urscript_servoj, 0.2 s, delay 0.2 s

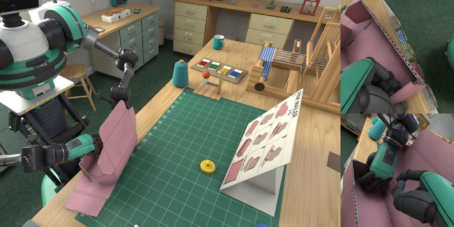R joints 37 54 -44 104 110 -51 -59, 450 -97 981, 9 41 -91, 19 88 42, 0, tips 33 81 95, 29 111 121, 5 40 64, -10 37 62, -22 37 57. L joints 50 34 -62 103 64 -80 -19, 404 58 896, -9 30 -95, -21 93 31, 5, tips 16 -30 125, 20 -50 124, 4 -50 122, -11 -47 115, -27 -68 109. Torso joints 330. Base. Camera 949 -414 1615, -39 66 -64, 85 53 3
servoj([0.6424, 0.9414, -0.7644, 1.8112, 1.9190, -0.8854, -1.0287]) # right
rq_move(255) # right
set_thumb([0.033, 0.081, 0.095]) # right
set_index([0.029, 0.111, 0.121]) # right
set_middle([0.005, 0.040, 0.064]) # right
set_ring([-0.010, 0.037, 0.062]) # right
set_little([-0.022, 0.037, 0.057]) # right
servoj([0.8667, 0.6002, -1.0866, 1.7988, 1.1130, -1.3943, -0.3289]) # left
rq_move(242) # left
set_thumb([0.016, -0.030, 0.125]) # left
set_index([0.020, -0.050, 0.124]) # left
set_middle([0.004, -0.050, 0.122]) # left
set_ring([-0.011, -0.047, 0.115]) # left
set_little([-0.027, -0.068, 0.109]) # left
set_torso([0.330])
set_base([0.000, 0.000, 0.0000])

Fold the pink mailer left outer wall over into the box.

servoj([0.6372, 1.0190, -0.8298, 1.9423, 1.8220, -0.7865, -0.8729]) # right
set_thumb([0.033, 0.078, 0.094]) # right
set_index([0.029, 0.110, 0.121]) # right
set_middle([0.005, 0.040, 0.065]) # right
set_ring([-0.010, 0.037, 0.058]) # right
set_little([-0.022, 0.037, 0.054]) # right
servoj([0.8455, 0.6213, -1.0790, 1.8092, 1.1130, -1.3606, -0.3453]) # left
rq_move(255) # left
set_thumb([0.016, -0.045, 0.121]) # left
set_index([0.020, -0.042, 0.120]) # left
set_middle([0.004, -0.047, 0.121]) # left
set_ring([-0.011, -0.045, 0.113]) # left
set_little([-0.028, -0.068, 0.109]) # left
set_torso([0.329])
